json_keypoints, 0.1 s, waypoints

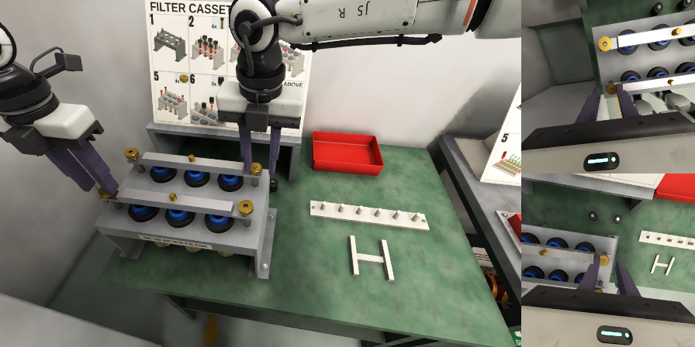R 471 22 241, 0 1 -100, -9 -100 -1, 37. L 405 325 241, 1 -1 -100, -10 -100 1, 38. Base. Head 3 49. Camera 146 4 592, 65 4 -76, 5 -100 0
{"right": {"points": [470.5, 21.5, 360.8, 473.4, 50.9, 241.0, 468.0, -6.1, 240.6]}, "left": {"points": [404.5, 325.8, 360.7, 402.5, 295.8, 241.0, 408.0, 353.2, 240.4]}, "base": [0.0, 0.0, 0.000], "head": [0.054, 0.860]}

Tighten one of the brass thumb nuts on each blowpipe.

{"right": {"points": [474.7, 22.0, 358.8, 476.9, 50.7, 238.7, 471.5, -7.5, 238.9]}, "left": {"points": [404.9, 326.1, 356.9, 402.2, 297.2, 236.9, 407.3, 354.7, 236.9]}, "base": [0.1, 0.0, 0.000], "head": [0.057, 0.861]}
